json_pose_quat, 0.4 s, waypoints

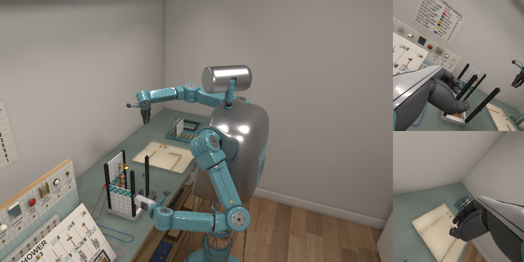R 593 -171 354, 2 -2 -100, 33 -94 2, 12, tips 15 34 125, 21 60 125, 4 60 125. L 268 315 281, 36 -89 -26, -93 -38 0, 31, tips 15 -23 125, 21 -70 125, 4 -70 125. Base. Camera -312 1172 1125, 34 -82 -46, -91 -41 6
{"right": {"position": [0.593, -0.171, 0.354], "rotation": [0.009, 0.986, 0.168, 0.009], "gripper": 0.012, "thumb": [0.015, 0.034, 0.125], "index": [0.021, 0.060, 0.125], "middle": [0.004, 0.060, 0.125]}, "left": {"position": [0.268, 0.315, 0.281], "rotation": [0.340, 0.659, -0.442, 0.505], "gripper": 0.031, "thumb": [0.015, -0.023, 0.125], "index": [0.021, -0.070, 0.125], "middle": [0.004, -0.070, 0.125]}, "base": [0.000, 0.000, 0.000]}

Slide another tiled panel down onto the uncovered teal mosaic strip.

{"right": {"position": [0.593, -0.170, 0.354], "middle": [0.004, 0.061, 0.125]}, "left": {"thumb": [0.016, -0.023, 0.125], "middle": [0.004, -0.069, 0.125]}, "base": [0.029, -0.106, 0.039]}
